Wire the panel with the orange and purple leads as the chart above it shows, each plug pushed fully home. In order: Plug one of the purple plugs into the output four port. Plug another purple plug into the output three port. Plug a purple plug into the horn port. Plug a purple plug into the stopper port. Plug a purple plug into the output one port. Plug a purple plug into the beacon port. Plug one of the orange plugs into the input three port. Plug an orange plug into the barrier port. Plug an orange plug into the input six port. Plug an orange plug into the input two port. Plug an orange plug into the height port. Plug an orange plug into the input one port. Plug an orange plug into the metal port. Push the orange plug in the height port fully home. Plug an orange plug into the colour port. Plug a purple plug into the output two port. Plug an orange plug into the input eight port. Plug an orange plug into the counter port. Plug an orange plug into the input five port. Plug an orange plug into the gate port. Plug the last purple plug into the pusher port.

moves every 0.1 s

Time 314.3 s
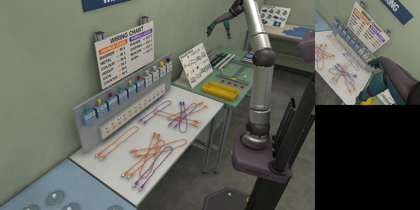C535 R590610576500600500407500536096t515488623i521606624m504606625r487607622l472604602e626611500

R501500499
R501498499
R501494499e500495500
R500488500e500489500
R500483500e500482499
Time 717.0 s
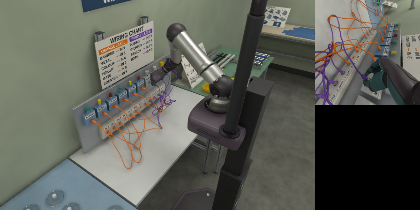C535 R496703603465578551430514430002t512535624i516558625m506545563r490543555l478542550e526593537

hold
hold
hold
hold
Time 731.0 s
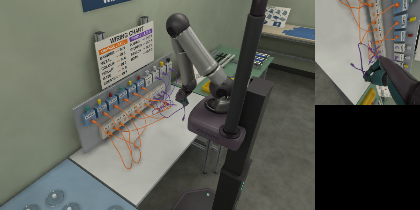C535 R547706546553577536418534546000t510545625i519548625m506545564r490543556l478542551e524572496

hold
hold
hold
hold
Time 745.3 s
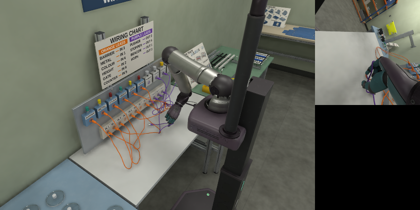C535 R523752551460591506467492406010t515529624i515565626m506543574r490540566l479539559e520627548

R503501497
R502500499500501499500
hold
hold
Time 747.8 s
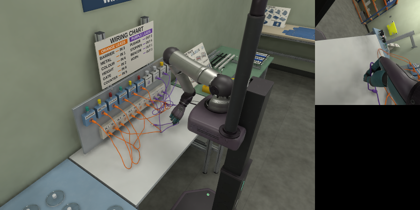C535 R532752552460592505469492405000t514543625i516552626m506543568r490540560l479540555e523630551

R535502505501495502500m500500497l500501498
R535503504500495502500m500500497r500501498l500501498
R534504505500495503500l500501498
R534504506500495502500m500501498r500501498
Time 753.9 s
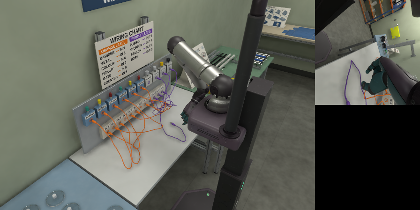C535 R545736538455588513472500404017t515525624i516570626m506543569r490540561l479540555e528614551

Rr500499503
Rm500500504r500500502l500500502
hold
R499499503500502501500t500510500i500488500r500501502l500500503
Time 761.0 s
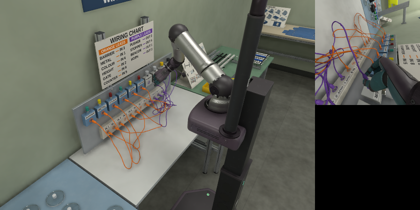C535 R499703601455580540441507420002t513535624i516559626m507545562r490543555l478542551e529596542

R491503506
R494501504
R496500503
R498500502
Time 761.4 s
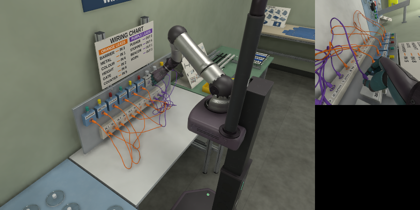C535 R496704603455580540441507420002t513535624i516559626m507545562r490543555l478542551e528598543

hold
R501499501
hold
hold
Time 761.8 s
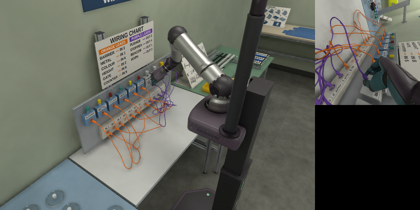C535 R496704603455580540441507420002t513535624i516559626m507545562r490543555l478542551e528598543

hold
hold
Rt502514495
R500499499500500499500
R497498501499501498500
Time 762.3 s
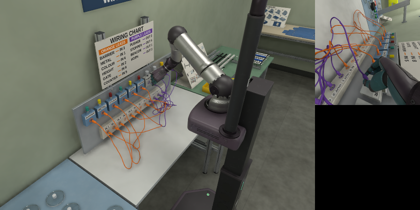C535 R496704603456580540441507420002t513535624i516558626m507545562r490543555l478542551e528598543

R495497503498501497500
R494498504
R494499504
R494499504
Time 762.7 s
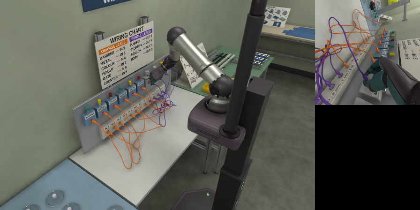C535 R494703605458582539440507420002t513535624i516558626m507545562r490543555l478542551e527599543

R495498504
R495496504
R495496504t502516495i503483494
R494498505t501520493i503480492
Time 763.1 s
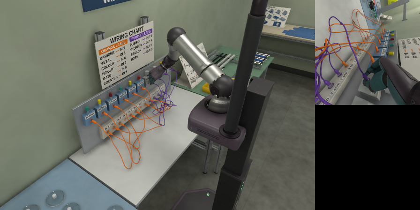C535 R493703606458582539440507420002t514535624i517558626m507545562r490543555l478542551e527600543

R494500505t501523492i503477490
R493500504t502526490i504475488
R492500504t502528488i504472486
R492500503t502530486i503470484
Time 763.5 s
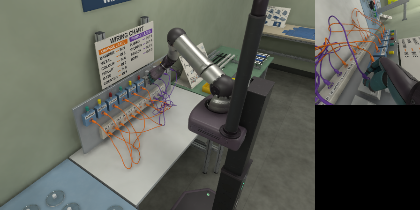C535 R492703607459582539440507420001t514535624i518558626m507545562r490543555l478542551e527601543

R493499504
R495499504
R495499504
hold
R495500502
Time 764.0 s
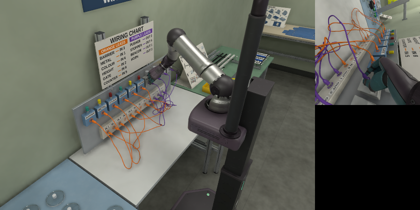C535 R491703607459583538440507420001t514536624i517558626m507545562r490543555l478542551e526601543

R498500500
R499499499
R500499499
R499499499
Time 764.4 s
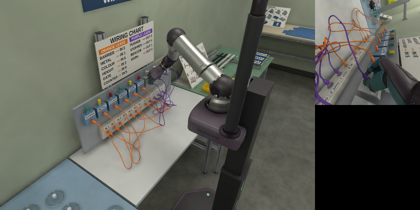C535 R492703607458582539440507420001t513536624i516558625m507545562r490543555l478542551e527601543

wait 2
Rt501520492i503479491
R498499500t501505499i501495499
Rt500499500i500502500
Rt500497500i500504500
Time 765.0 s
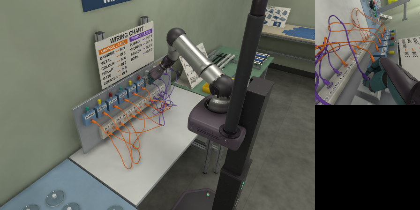C535 R491703607458582539440507420004t513534624i516560626m507545562r490543555l478542551e527601543

Rt500494500i499506500m500500501r500499501l500500501
Rt501494500i499506500m500499505r500498504l500498504
Ri499503500m500497506r500497505l500499503
Rt501499500m500500505r500499506l501498505
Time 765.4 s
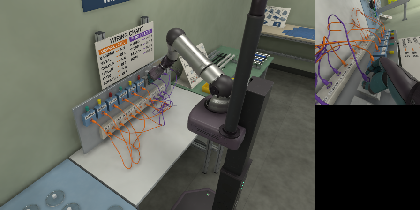C535 R491703607458582539440507420012t514527624i515566626m507543567r490540560l478541554e526601543

Rm500500503l501500503
R502499498t501501500m500500502r500500502l500500503
R503496497m499500502r500500502l500500502
R507487494m499500502r500500502
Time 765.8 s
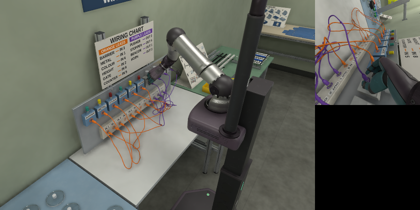C535 R491703606458582539440507420011t515528624i515566626m506543570r490540563l478540557e527600543

R510478489m500500502r500500502l500500501
R512471482m500500502r500500502l500500501
R507472472500499501500m500500502
R493480460500498502500m500500502
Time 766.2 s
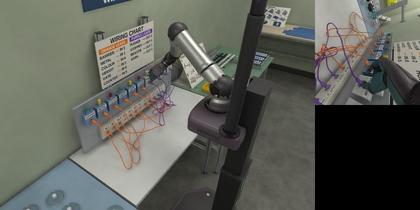C535 R494694600457582539440507420011t515528624i515566626m506543572r490540565l478540559e528592538

R478489451499498503500m500500502
R467495446499497503500m500501502l501499501
R463495444499497503500
R461495444500497503500
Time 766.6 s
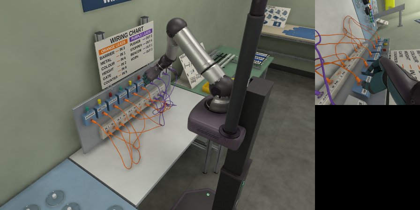C535 R483692582453580537443504418011t515528624i515565626m506544574r490540566l479539560e526585528

R461495443500497503500
R462496444500497504500
R464496445499497504500e492490471
R465497447499497504500
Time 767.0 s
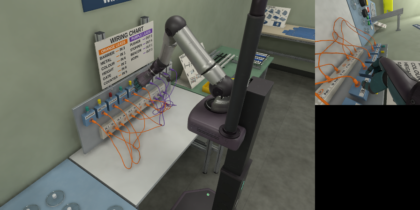C535 R470690563449578535445502416011t515528624i515565626m506544574r490540566l479539560e524579517

R466500453
R471508466500499502500
R476516480
R483521491500499501500
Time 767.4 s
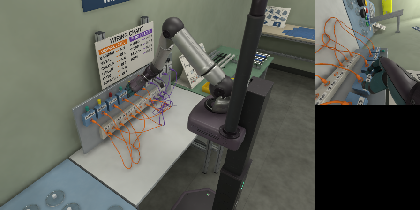C535 R460694551447577534446501416011t515528624i515565626m506544574r490540566l479539560e520579511

R488520496
R494513498
hold
hold
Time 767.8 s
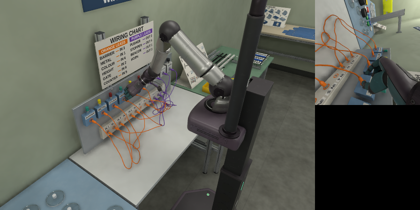C535 R457698550446577534447500415011t515528624i515565626m506544574r490540566l479539560e517583512

hold
hold
hold
R502499501
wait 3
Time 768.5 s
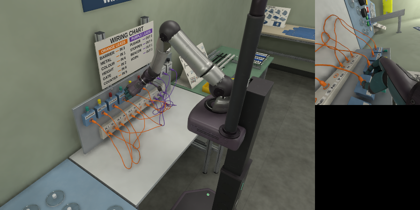C535 R457698551446577534447500415011t515528624i515565626m506544574r490540566l479539560e517583513

R498506503
R494512506
R491517509
R491517509500500501500
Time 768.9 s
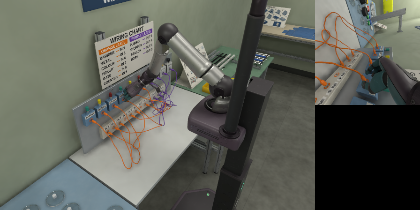C535 R455702553446577534447500415011t515528624i515565626m506544574r490540566l479539560e515587514

R495511506
hold
hold
hold
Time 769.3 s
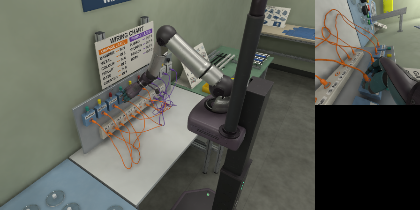C535 R454704554445577534447500415011t515528624i515565626m506544574r490540566l479539560e513590516

Rt500504500i500494500
hold
Rt500504500i500493500
Rt500504500i500497499
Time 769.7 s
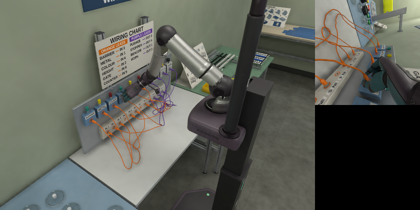C535 R453704554445577534447500415005t515532624i515560626m506544574r490540566l479539560e513590516

Rt500504500i500499499
Rt500499500i501497499
Rt501508497i502487496m500500498r500500499l500500499
Rt502517493i504478492m500500497r500500497l500500497
Rt503524490i505473488m500500497l501500497
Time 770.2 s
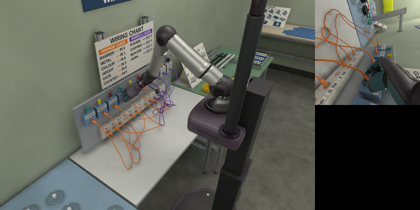C535 R453704554445577534447500415002t515534624i517558625m506544572r490540564l479539558e513590516

Rm500500497r500500497
Rm500500497r500500497l501501497
Rm500500497
Rm500500497r500500497l500500498
Rm500500497r500500497l500500498
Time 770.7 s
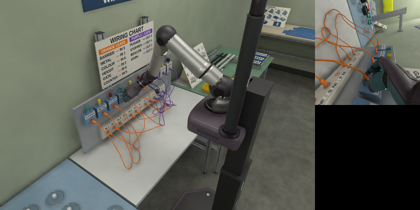C535 R453704554445577534447500415002t515535624i516558625m506544568r490540560l479540554e513590516

hold
R502499500500501499500m500500497r500501498l500501498
R501498499498503497500
R500497499497505496500
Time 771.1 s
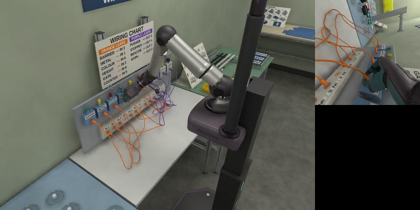C535 R453704554447578534446500416002t515535624i516558625m507544565r491541558l479540552e513589516

R500496498496506496500m500501498r499501499l500501499
R500496498497505496500
R500495499
R500496501m500500499r500501499
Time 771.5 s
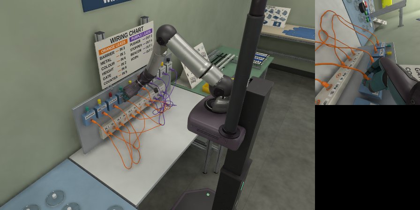C535 R453704553453581534442500419002t515535624i516558625m507545563r490542557l478541551e514588514

R499498502
R498500503
R497500503
R496499503
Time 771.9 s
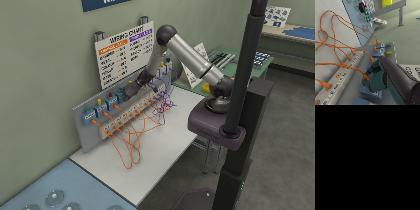C535 R453704553453582534441500419002t516535624i516558625m507545563r490542556l478541551e513589514

R496498504
R496498505
R497499505
R497500505t499522491r500501499
